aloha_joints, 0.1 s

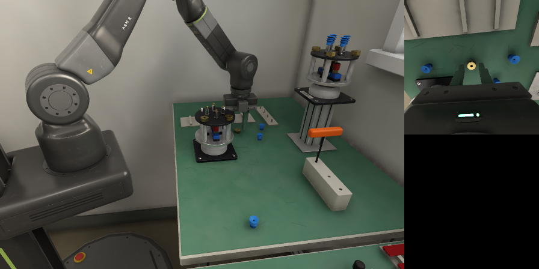R joints -7 53 85 0 42 -63, 584 -6 848, 0 0 -100, 94 -35 0, 34. Torso joints 490. Base. Camera 119 -612 1259, 40 76 -51, 88 -47 -1
[-0.114, 0.919, 1.480, 0.000, 0.740, -1.096, 0.31, 0.490, 0.000, 0.000, 0.000]

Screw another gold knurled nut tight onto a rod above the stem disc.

[-0.118, 0.928, 1.480, 0.000, 0.731, -1.091, 0.31, 0.490, 0.000, 0.000, 0.000]
